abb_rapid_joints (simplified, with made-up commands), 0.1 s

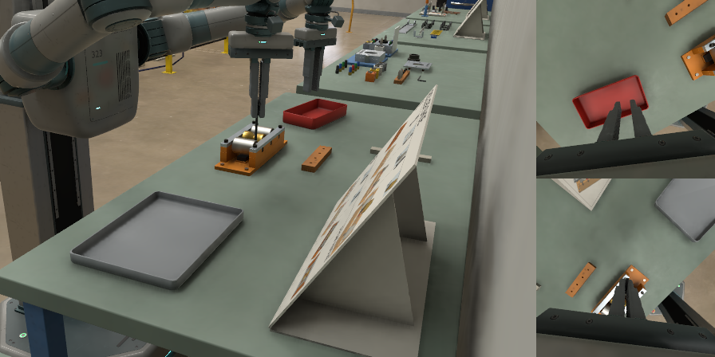R joints 117 24 -98 100 -65 89 -48, 556 -65 142, 0 0 -100, -85 -53 0, 4. L joints 106 59 -87 107 -76 104 -154, 543 361 107, -1 0 -100, -41 -91 1, 22. Torso joints 545. Base. Camera 986 -1111 467, -33 86 -39, 93 38 5
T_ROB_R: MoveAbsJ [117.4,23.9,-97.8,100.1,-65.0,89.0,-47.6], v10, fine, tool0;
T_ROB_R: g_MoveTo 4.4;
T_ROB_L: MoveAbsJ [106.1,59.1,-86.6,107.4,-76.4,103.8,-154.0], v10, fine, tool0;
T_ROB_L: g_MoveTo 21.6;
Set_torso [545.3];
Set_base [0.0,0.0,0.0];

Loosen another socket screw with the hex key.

T_ROB_R: MoveAbsJ [117.9,23.9,-99.7,101.4,-64.9,87.0,-34.8], v80, fine, tool0;
T_ROB_R: g_MoveTo 0.0;
